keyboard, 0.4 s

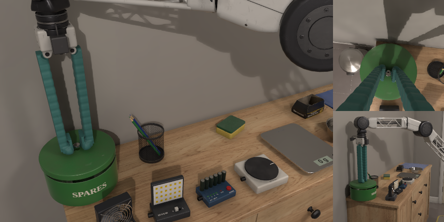R -240 491 646, 0 100 0, 90 0 44, 20. Camera 630, 0 52 85, 100 0 0

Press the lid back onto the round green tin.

> d1 f10 x8
